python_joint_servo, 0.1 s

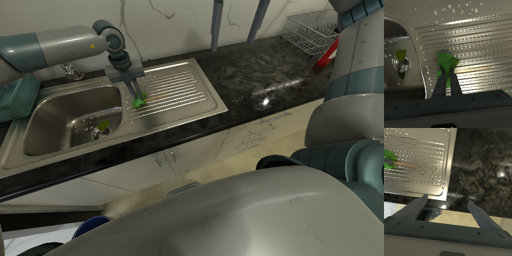R joints 106 53 -72 108 -70 115 -118, 515 -313 246, 0 0 -100, 0 -100 0, 128. L joints 95 22 -96 93 -86 85 -109, 624 63 16, 0 0 -100, 1 -100 0, 12. Torso joints 631. Camera 120 -25 461, 49 -18 -85, -34 -94 0
right.servo_j([1.844, 0.918, -1.255, 1.888, -1.219, 2.009, -2.065])
right.gripper.move(0.128)
left.servo_j([1.663, 0.388, -1.680, 1.630, -1.493, 1.485, -1.899])
left.gripper.move(0.012)
torso.move(0.631)

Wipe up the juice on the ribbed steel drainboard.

right.servo_j([1.844, 0.917, -1.255, 1.887, -1.220, 2.010, -2.066])
left.servo_j([1.661, 0.433, -1.684, 1.653, -1.499, 1.488, -1.921])
left.gripper.move(0.006)
